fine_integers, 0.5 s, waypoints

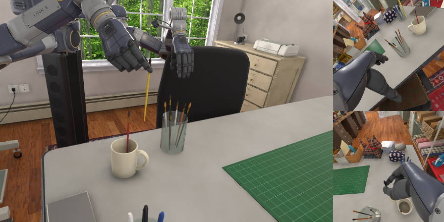R 505 -406 334, 58 37 -72, 45 -89 -9, 0, tips 15 38 124, 16 56 125, 6 44 70, -10 40 62, -22 40 56. L 498 -52 235, -1 -3 -100, -55 84 -2, 96, tips 15 12 123, 21 -106 124, 4 -106 125, -13 -107 122, -28 -104 102. Camera 696 -901 478, -23 87 -45, 95 30 9
50501,-40645,33357,-26348,-5844,-10188,0,1479,3782,12400,1604,5595,12545,641,4350,7024,-960,4028,6230,-2151,4009,5633,49824,-5244,23519,8869,-29923,454,9600,1502,1195,12310,2112,-10563,12425,395,-10617,12530,-1257,-10691,12154,-2814,-10438,10222

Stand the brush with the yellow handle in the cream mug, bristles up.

46659,-45886,26965,-27194,-4127,-10804,0,1495,4025,12326,1602,5464,12423,635,4350,7015,-965,4031,6221,-2131,4012,5623,49775,-5238,23530,8875,-29930,476,9600,1502,1195,12310,2112,-10563,12425,395,-10616,12531,-1257,-10692,12153,-2814,-10437,10222
